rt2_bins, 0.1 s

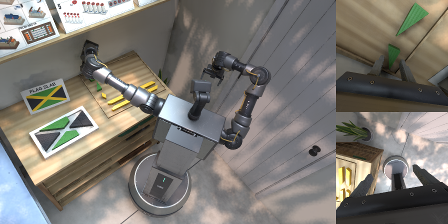R 456 -26 274, 0 0 -100, 0 -100 0, 110. L 263 784 54, 0 0 -100, -97 24 0, 43. Base. Camera -751 62 1574, 54 5 -84, 35 -92 17

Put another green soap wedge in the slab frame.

0 128 128 128 128 128 128 0 128 129 125 128 128 128 156 128 128 128
